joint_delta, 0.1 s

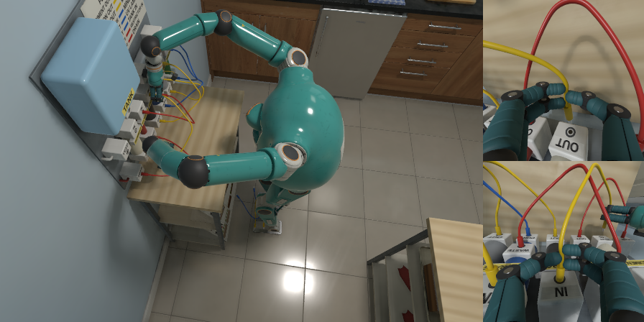R joints 123 37 -90 62 120 -86 -48, 550 -20 1142, 7 14 -99, -13 98 13, 0, tips 0 -11 130, 12 6 131, -12 6 131. L joints 124 59 -127 95 -41 42 110, 509 151 965, 7 -34 -94, 18 93 -32, 0, tips 0 11 131, 12 -5 131, -12 -4 131. Torso joints 475. Base. Camera 94 749 2109, 7 -48 -88, -99 -15 0

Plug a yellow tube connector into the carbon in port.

R501509503517497503510500t500506497i500494497m500495497 L499500501498500501499500t500492495i500505497m500506497
